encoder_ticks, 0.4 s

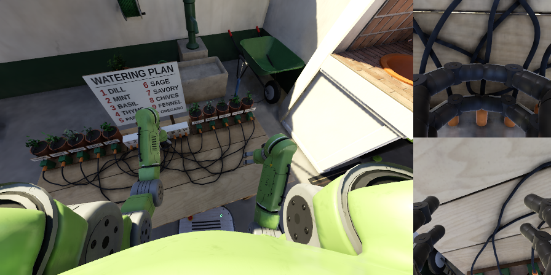R joints 17 -33 37 120 123 147 22, 353 -270 101, 21 -3 -98, 13 99 0, 90, tips 19 -53 147, 18 53 147, -18 53 147, -18 -53 147. L joints 4 2 29 82 117 153 35, 490 222 50, -4 -1 -100, -22 97 0, 0, tips 19 6 130, 18 -4 130, -18 -5 130, -18 5 130. Torso joints 726. Base. Camera 101 -4 758, 53 -3 -85, -6 -100 0
2240,1672,2470,3413,3451,3715,2303,90,19,-53,147,18,53,147,-18,53,147,-18,-53,147,2092,2070,2379,2976,3375,3784,2450,0,19,6,130,18,-4,130,-18,-5,130,-18,5,130,726,0,0,2048

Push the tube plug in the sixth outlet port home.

2240,1672,2470,3413,3451,3715,2303,90,19,-53,147,18,53,147,-18,53,147,-18,-53,147,2092,2076,2369,2976,3384,3774,2459,0,19,-6,121,18,15,116,-18,14,116,-18,-14,116,726,0,0,2048
